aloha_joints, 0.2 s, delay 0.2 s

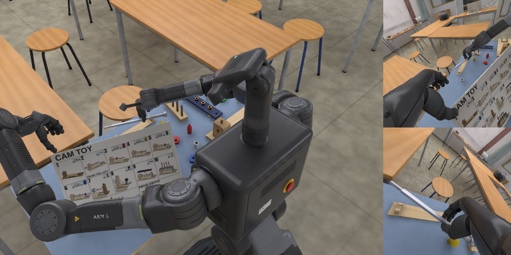R joints 79 12 -93 66 -138 73 -94, 631 -58 827, 1 0 -100, 93 -36 1, 5, tips 16 38 124, 23 58 125, 6 57 125, -10 42 56, -22 42 51. L joints 73 51 -39 69 97 -92 -19, 538 333 1051, -22 -26 -94, -76 64 0, 66, tips 15 -6 125, 21 -87 126, 4 -87 125, -12 -88 122, -27 -87 110. Torso joints 280. Base. Camera -318 509 1878, 52 -47 -72, -67 -74 0
[1.282, 0.887, -0.680, 1.197, 1.701, -1.610, -0.324, 0.68, 0.015, -0.006, 0.125, 0.021, -0.087, 0.126, 0.004, -0.087, 0.125, -0.012, -0.088, 0.122, -0.027, -0.087, 0.110, 1.382, 0.205, -1.623, 1.154, -2.416, 1.277, -1.638, 0.05, 0.016, 0.038, 0.124, 0.023, 0.058, 0.125, 0.006, 0.057, 0.125, -0.010, 0.042, 0.056, -0.022, 0.042, 0.051, 0.280, 0.000, 0.000, 0.000]

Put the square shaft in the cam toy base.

[1.283, 0.887, -0.680, 1.198, 1.701, -1.610, -0.324, 0.68, 0.015, -0.006, 0.125, 0.021, -0.087, 0.126, 0.004, -0.087, 0.125, -0.012, -0.088, 0.122, -0.028, -0.089, 0.109, 1.380, 0.161, -1.595, 1.196, -2.410, 1.549, -1.357, 0.00, 0.016, 0.051, 0.119, 0.022, 0.050, 0.123, 0.006, 0.049, 0.122, -0.011, 0.042, 0.056, -0.021, 0.041, 0.051, 0.280, 0.000, 0.000, 0.000]
